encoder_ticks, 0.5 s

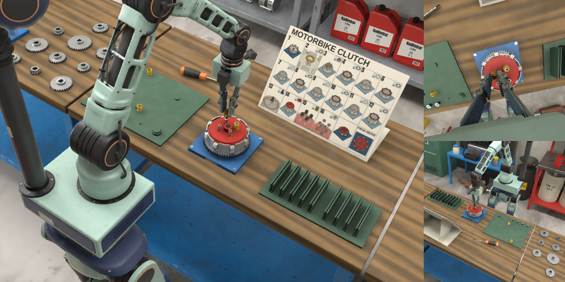R joints 4 25 -8 107 5 48 -15, 488 -82 1027, 0 0 -100, 1 -100 0, 17. Torso joints 431. Base. Camera -550 -662 2113, 59 36 -72, 56 -83 5
2091,2337,1957,3266,2102,2595,1882,17,431,0,0,2048

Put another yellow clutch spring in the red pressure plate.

2090,2343,1958,3268,2102,2585,1883,11,431,0,0,2048
